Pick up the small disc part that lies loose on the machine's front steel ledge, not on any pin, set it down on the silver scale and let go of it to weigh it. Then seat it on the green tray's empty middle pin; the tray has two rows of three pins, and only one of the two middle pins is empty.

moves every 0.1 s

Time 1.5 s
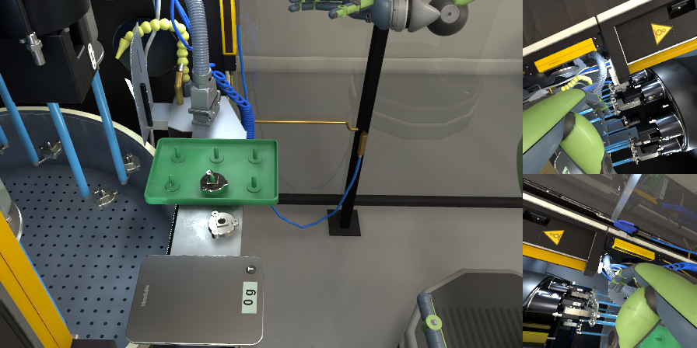C545 R528608465409488460458527586118t515472641i523610644m506610644e648543492 L529621310457483589590488541118t515527641i523390644m506390644e634558289

R501499501t500501500 L501499501m500501500
R497504496504498500500t500506502i500494500m500494500 L497501507497500501500t500495502i500506500m500506500
R491511489510495500500t500511502i500488500m500488500 L492505516492501502500t500489502i500512500m500512500
R484519482516492500500t500511504i500488500m500488500 L485510527486501503500t500489502i500512500m500512500
R480524477520490501500t500512501i500488500m500488500 L479514536482501504500t500492503i500512500m500512500
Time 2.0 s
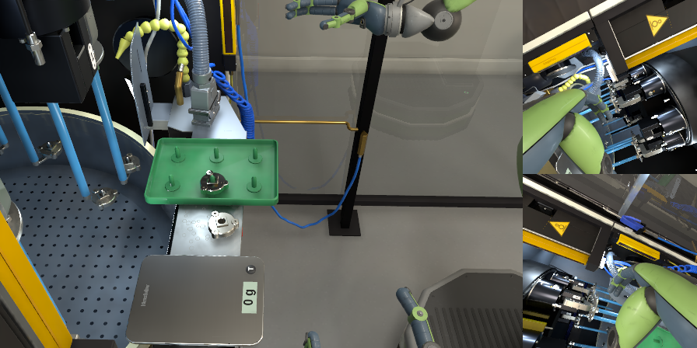C545 R525611462411492455454520587102t515482644i523599644m506600644e644544491 L527623314458488590591493541102t515517643i523401644m506401644e632558289

R478526474523489501500t500510500i500488500m500488500 L476516541479501504500t500490500i500512500m500512500
R478527473524488501500t500505498i500488500m500488500 L475516545478501504500t500492499i500512500m500512500
R478526473524488501500t500504499i500488500m500488500 L475517545477501504500i500512500m500512500
R478527473524488501500t500505501i500489500m500488500 L475517546476501505500t500495500i500511500m500511500
R478527472523489500500t500508499i500495500m500495500 L475517546476502505500t500492499i500505500m500505500
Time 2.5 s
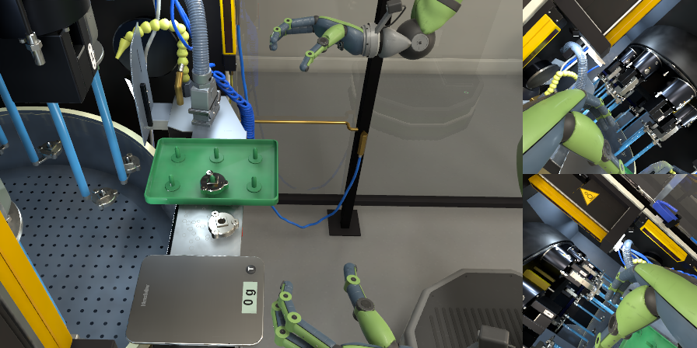C545 R515623450420510441440491580071t515493645i523579644m506579644e630549489 L517632333459514590591513539072t515508645i523421644m506421644e625559293

R477527472523489500500t500508499i500496500m500496500 L475518547477502505500t500491500i500504500m500504500
R477526471524489500500t500506500 L475518547477501504500t500493501
R477526472524488501500 L475518548477501504500t500500499i500501500m500501500
R477526471524488501500t500505501 L475517548476501505500t500492502i500507499m500504499
R477526471524488501500t500501500i500499500 L475517548476501505500t500498500i500501500m500501500
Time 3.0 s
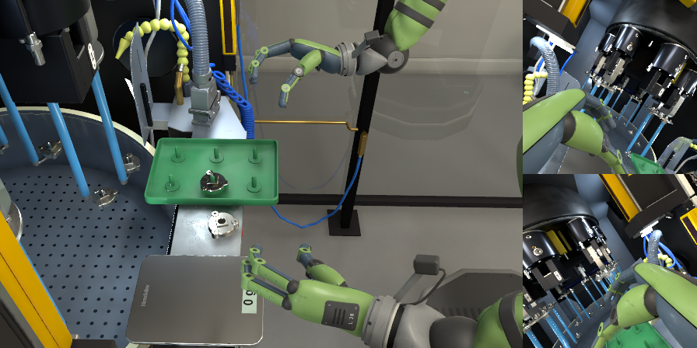C545 R507634440429529436430470565060t515501645i523577644m506577644e618555484 L508640349460536584591529531062t515500645i523424644m506424644e617561300

R477527471524489500500t500506501i500496499m500497499 L475518548477502505500t500495500i500499500
R477527471524489500500t500503500i500500499m500499500 L474518547477501505500t500497500i499500500m500501500
R477526471523488500500t500505501i500498500m500499500 L474520547477501505500t500484503i499509498m500505499
R477527471523488501500t499500500i500502501m500501501 L474521546476501505500t499500500i500499500m500499500
R477527471524488501500m500501500 L474522546476501504500t500503499
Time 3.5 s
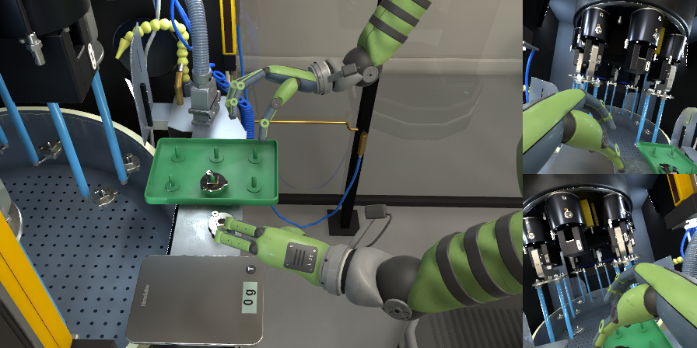C545 R496647428440552439420452537054t515506646i523575644m506576644e608561477 L497650369457559569588544516049t515490647i523428643m506426643e607563311

R477527471524489501500 L474523544477501504500
R476527471524489501500t500499500 L473525542477501504500
R476528472524489500500e479519469 L473526540478501505500e472511559
R476528473523489500500e479520469 L474526535479501505500e475512564
R476528474523489501500 L477525530481501504500e478513565
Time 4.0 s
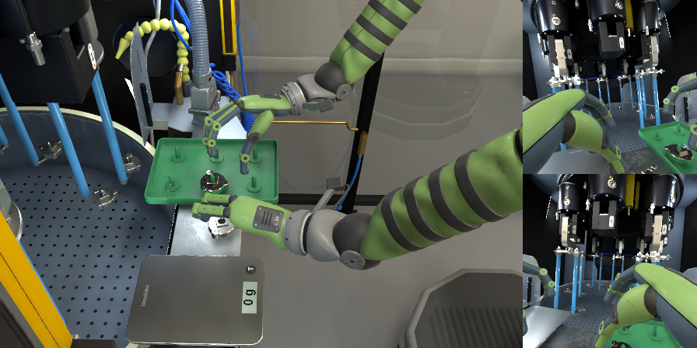C545 R487660417450571450416446508056t515505646i523576644m506576644e600568467 L486661383454574550585552500056t515494646i523424644m506424644e596567331

R478526478519491501500 L480522523486501503500e482515558
R481524482513494501500 L483520518491500502500e485516548
R487517487 L488514512e488514534
R493510492 L493508507498500501500e492510520
hold
